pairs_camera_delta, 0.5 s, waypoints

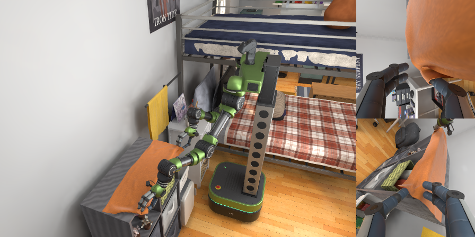R 20 182 1633, -57 80 -19, -57 -55 -61, 28, tips 0 -23 145, 12 22 147, -12 22 147. L -174 455 1224, -60 69 -39, 26 64 73, 28, tips 0 23 145, 12 -22 146, -12 -22 146. Camera 1985, -3 -84 -54

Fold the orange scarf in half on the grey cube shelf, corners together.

R: position x=-2 y=+9 z=-12 rotation rx=+0.0 ry=+0.1 rz=+0.1 grip=-1 thumb thumb_x=+0 thumb_y=+0 thumb_z=+0 index index_x=+0 index_y=+0 index_z=+0 middle middle_x=+0 middle_y=+1 middle_z=+0 | L: position x=+0 y=+0 z=+0 rotation rx=+0.0 ry=+0.6 rz=+0.4 grip=-1 thumb thumb_x=+0 thumb_y=+1 thumb_z=+0 index index_x=+0 index_y=+0 index_z=+0 middle middle_x=+0 middle_y=+0 middle_z=+0
